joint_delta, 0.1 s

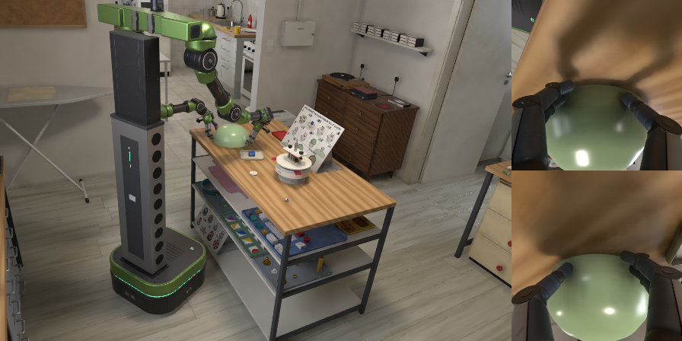R joints 8 29 51 46 -64 138, 644 -183 37, -20 38 -90, -88 -47 0, 74, tips 0 -43 145, 12 41 147, -12 55 146. L joints -15 4 87 -1 -45 -142, 563 36 31, 9 -42 -90, 98 22 -1, 75, tips 0 46 145, 12 -40 147, -12 -53 146. Torso joints 719. Base. Camera -1427 -1439 1093, 77 44 -47, 53 -84 9

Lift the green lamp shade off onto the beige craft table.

R495501477509519493485t500503500i500500500m500487501 L495504481498521511485t500495500i500500500m500511501 B500500500
